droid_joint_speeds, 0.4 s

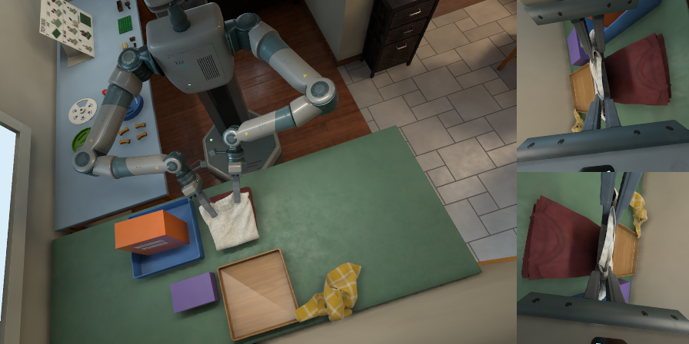R joints 79 39 -91 119 36 -66 -6, 681 -85 151, 67 27 -69, 72 1 70, 12. L joints 92 29 -104 122 36 -70 13, 655 24 175, 68 -24 -69, -71 -1 -70, 9. Torso joints 689. Base. Camera 1035 206 1244, -40 -6 -91, 21 97 -16

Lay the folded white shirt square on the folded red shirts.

[-0.26, 0.03, -0.06, 0.19, -0.68, -0.10, 0.19, 0.95, -0.23, -0.03, -0.13, 0.20, -0.66, -0.31, 0.21, 0.97, 0.000, 0.000, 0.000, 0.000]
